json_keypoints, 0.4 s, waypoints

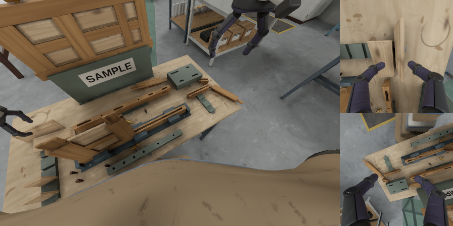R 381 -219 411, 2 0 -100, 0 100 0, 84, tips 0 -50 146, 0 50 147. L 378 613 116, 0 -1 -100, 93 37 -1, 52, tips 0 35 146, 0 -34 147. Base. Camera 97 -6 607, 48 -7 -87, -13 -99 0
{"right": {"points": [378.9, -218.6, 530.8, 381.2, -270.5, 410.8, 381.5, -166.5, 410.9], "thumb": [0.0, -50.5, 146.2], "index": [0.0, 50.1, 146.6]}, "left": {"points": [378.7, 613.4, 235.9, 411.8, 626.1, 115.7, 344.8, 599.6, 116.1], "thumb": [0.0, 34.7, 146.3], "index": [0.0, -33.9, 146.9]}, "base": [0.0, 0.0, 0.000]}

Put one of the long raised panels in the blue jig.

{"right": {"points": [378.9, -219.0, 530.4, 381.2, -270.9, 410.4, 381.6, -167.0, 410.5], "thumb": [0.0, -50.3, 146.2], "index": [0.0, 50.3, 146.8]}, "left": {"points": [375.4, 627.9, 233.9, 408.5, 641.1, 113.8, 341.6, 614.3, 114.0], "thumb": [0.0, 34.8, 146.2], "index": [0.0, -34.0, 146.8]}, "base": [-0.1, 0.0, 0.000]}
